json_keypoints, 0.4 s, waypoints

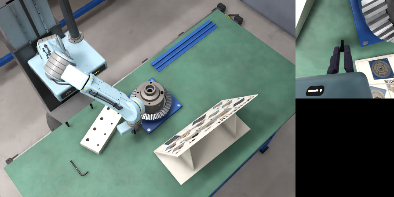R 628 50 52, 0 0 -100, 17 99 0, 12. Base. Camera 1176 -290 1453, -39 30 -87, 66 75 -4
{"arm": {"points": [627.4, 49.5, 172.1, 624.8, 33.8, 52.1, 630.3, 65.3, 52.2]}, "base": [0.0, 0.0, 0.000]}

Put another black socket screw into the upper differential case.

{"arm": {"points": [625.6, 54.2, 238.1, 623.1, 41.2, 118.1, 628.6, 67.5, 118.1]}}
